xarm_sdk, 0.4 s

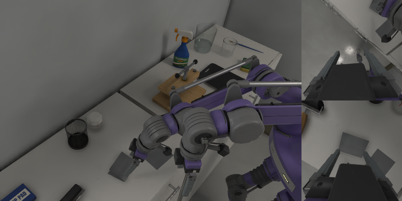R 680 39 49, 33 -10 -94, -29 -96 0, 77. L 533 200 215, 0 0 -100, 0 -100 0, 80. Camera 724 610 952, -12 -70 -70, -99 9 8
right.set_servo_cartesian([679.5, 38.9, 49.4, 180.0, -19.9, -17.1])
right.set_gripper_position(819)
left.set_servo_cartesian([533.0, 200.5, 215.1, 180.0, 0.0, 0.0])
left.set_gripper_position(850)

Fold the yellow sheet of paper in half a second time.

right.set_servo_cartesian([685.8, 35.6, 32.7, 180.0, -19.9, -28.2])
left.set_servo_cartesian([533.1, 200.6, 215.0, 180.0, 0.0, 0.0])
